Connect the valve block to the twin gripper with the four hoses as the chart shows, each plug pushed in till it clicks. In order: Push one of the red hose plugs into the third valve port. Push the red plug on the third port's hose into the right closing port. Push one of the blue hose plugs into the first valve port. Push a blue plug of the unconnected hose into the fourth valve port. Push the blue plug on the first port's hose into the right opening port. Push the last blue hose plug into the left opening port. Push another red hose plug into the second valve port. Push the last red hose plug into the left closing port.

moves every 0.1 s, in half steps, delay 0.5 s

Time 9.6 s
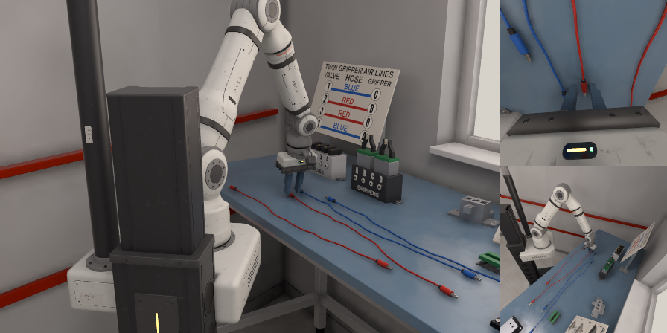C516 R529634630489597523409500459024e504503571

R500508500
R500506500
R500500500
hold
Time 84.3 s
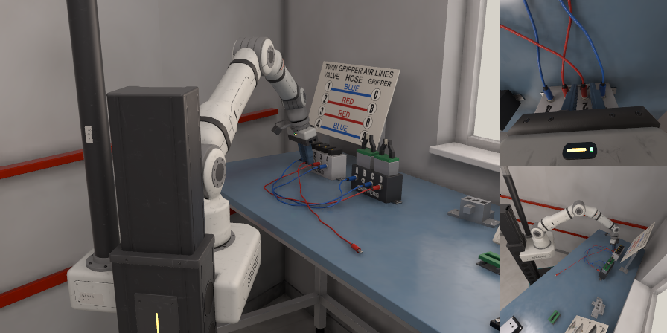C516 R547627688523597513451500587024e503531602

R478430442500516500500
R486438408500528500500
R497460384500538500500
R508484369498544501500
R515498364498546501500
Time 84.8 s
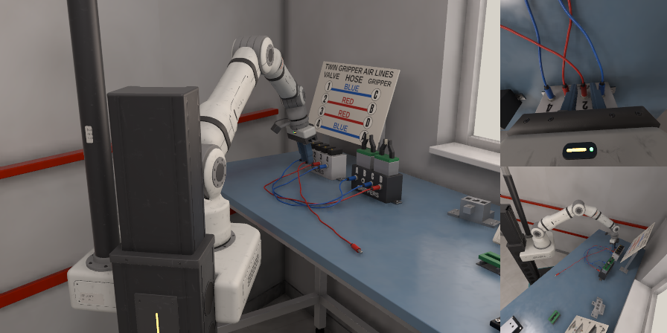C516 R546624687523597512451500587024e502529601

R517504363498546501500
R517504363498544501500
R518504365498544501500
R518506365500546500500
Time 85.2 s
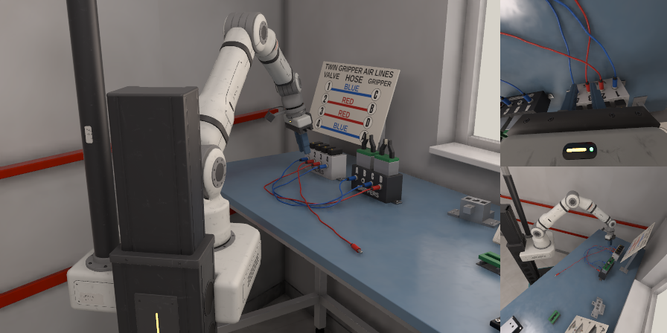C516 R543614674525596510463500593024e498514590

R515506364500546500500
R515504364498544501500
R516504366498544501500
R516506366498546501500
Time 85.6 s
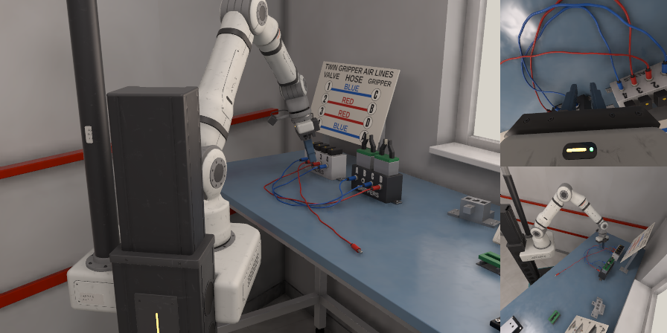C516 R547613644526597501498500600024e497503576

R515506364498546501500
R515504364498544501500
R516504366497544499500
R516504366497546499500
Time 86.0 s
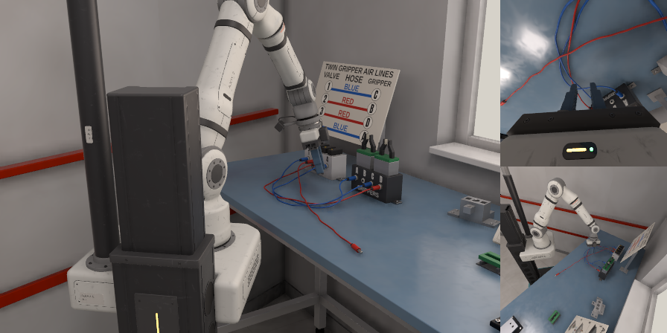C516 R550614620525597494525499597024e497496564

R514504366500546500500
R514504366500544500500
R515508368498544501500
R516512370497544499500
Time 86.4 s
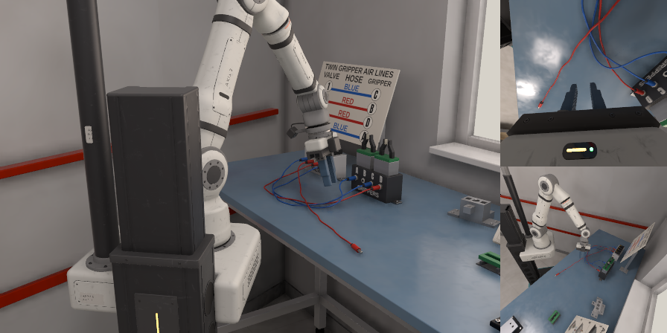C516 R553616589521597486557500582024e497492552

R513526386497540499500
R509542407498534501500
R506546441498524501500
R506536472498512501500
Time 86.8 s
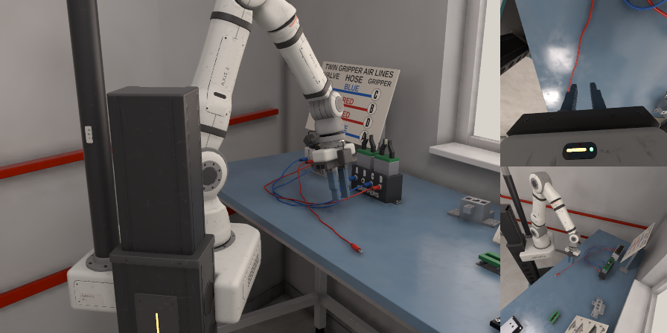C516 R556617563516597481579499561024e497489541

R501518493499504498500
hold
hold
R502500499
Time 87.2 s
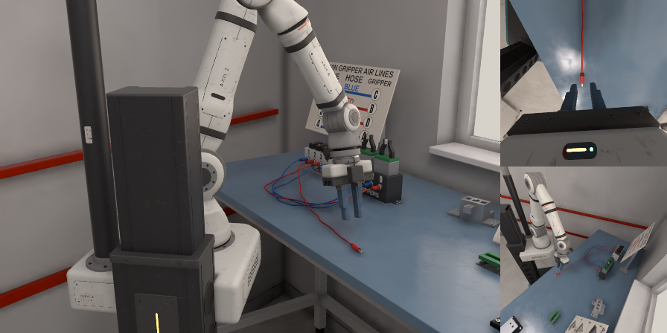C516 R559622540509597476593500537024e503490535

hold
hold
R500502500
R501516502
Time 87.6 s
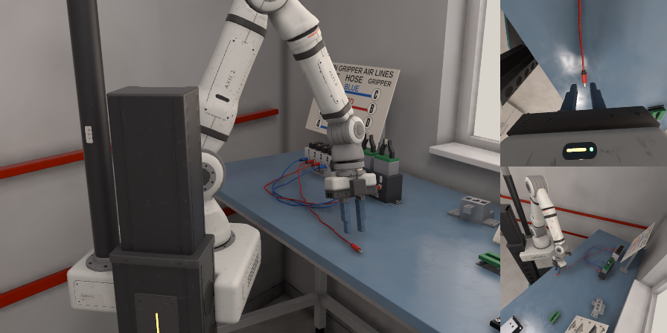C516 R559627536508597476595500532024e507492535

R503530503
R503540503
R503540501500502500500
R500534500
R500526500500500500476
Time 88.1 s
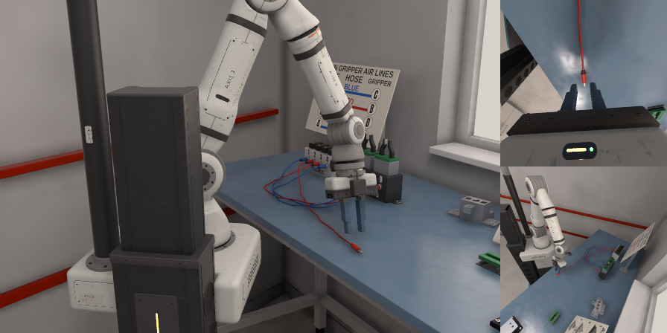C516 R559627536509597475595500532024e508492535

R498514501
hold
hold
hold
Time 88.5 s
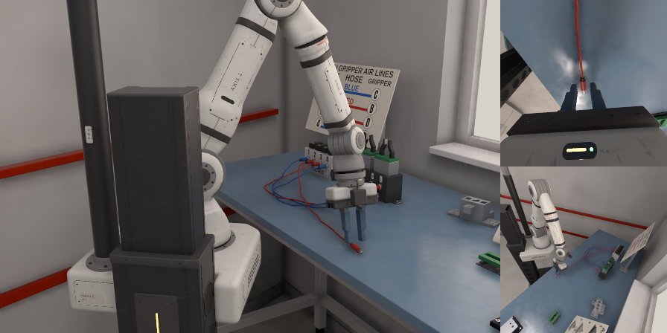C516 R560634536508597475595500531024e514496538

hold
R500498500
R500482500
R502460504500496500500
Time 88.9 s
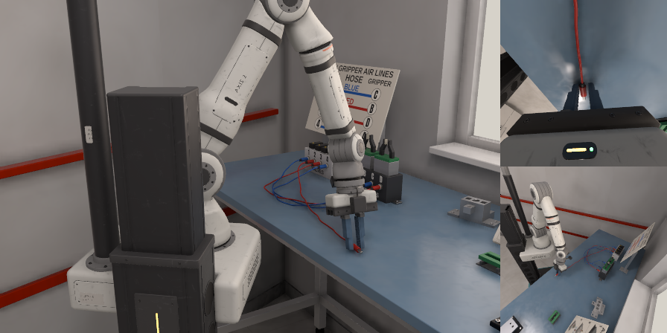C516 R560637537508597475595500531013e517497539

R504438520500480500500
R507428543500460500500
R508438577500444500500
R507456605500436500500
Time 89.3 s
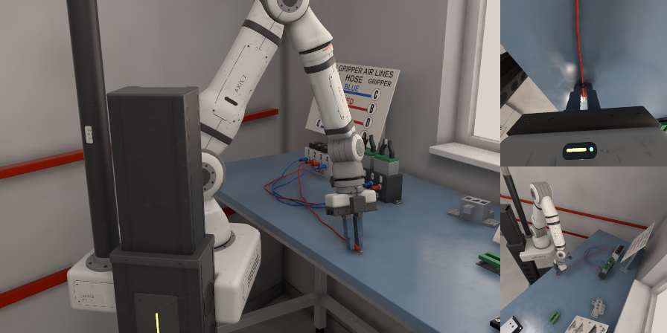C516 R560637537508597475595500531011e517497539

R509478626501432502500
R511492632501430502500
R510500630501430502500
R509500631502430499500
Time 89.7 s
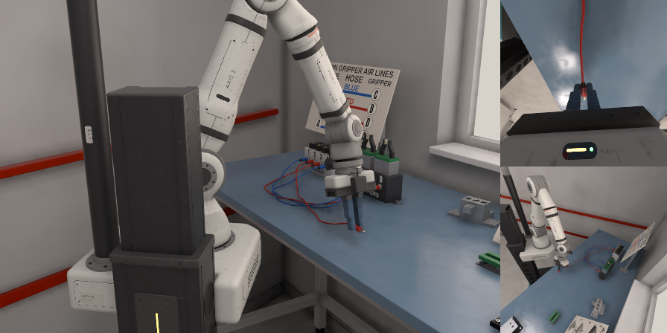C516 R561625542513596477588500548011e507492537

R508500633502432499500
R508500635502430499500
R509502632503430501500
R509502632503430501500
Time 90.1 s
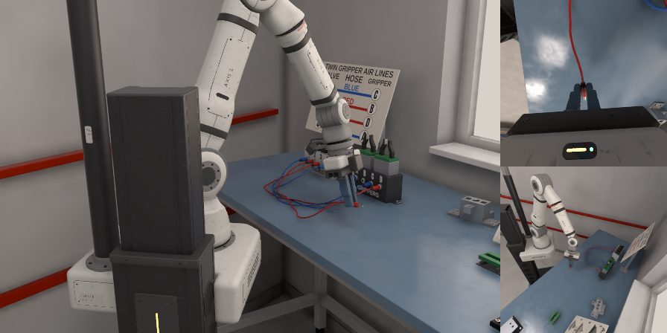C516 R562620567521597485556501583011e502491543

R514508628502432499500
R523516623500434500500
R537528604500444500500
R544534581503458501500
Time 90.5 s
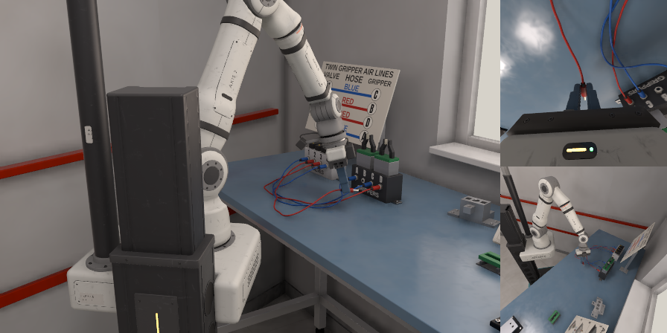C516 R564620594526596496511501599011e503494553

R540530549503476501500
R526520522502490499500
R513508505
hold
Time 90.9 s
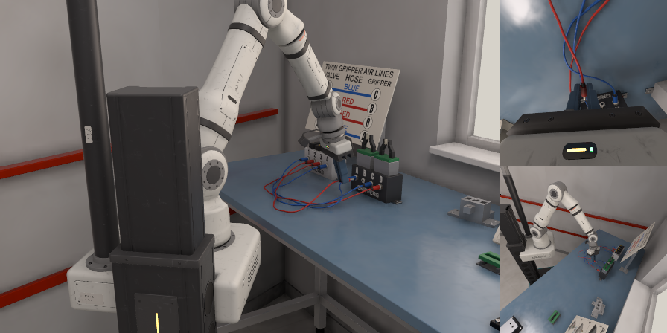C516 R567622619524597508465501594011e507500563

hold
hold
hold
R502502499
